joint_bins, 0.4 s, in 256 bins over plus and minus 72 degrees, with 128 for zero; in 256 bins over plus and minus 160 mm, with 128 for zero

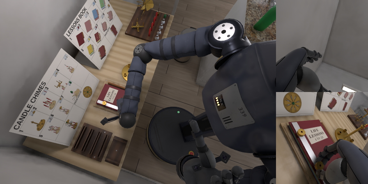R joints 53 24 -85 91 41 -115 156, 461 -167 52, 0 0 -100, 1 -100 0, 15, tips 11 31 124, 24 61 125, 6 61 125, -10 43 56, -22 41 51. L joints 8 7 -24 140 15 25 51, 319 83 620, 16 -70 70, -3 -71 -70, 96, tips 15 12 123, 21 -106 124, 4 -106 125, -13 -107 122, -28 -104 102. Torso joints 793. Camera 462 64 898, -12 -35 -93, -98 20 6

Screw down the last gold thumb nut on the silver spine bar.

139 143 103 154 106 157 85 70 128 120 129 128 134 128 128 134 129 128 127 130 128 128 129 128 128 128 128 128 128 128 255 128 128 128 128 128 128 128 128 128 128 128 128 128 128 128 128
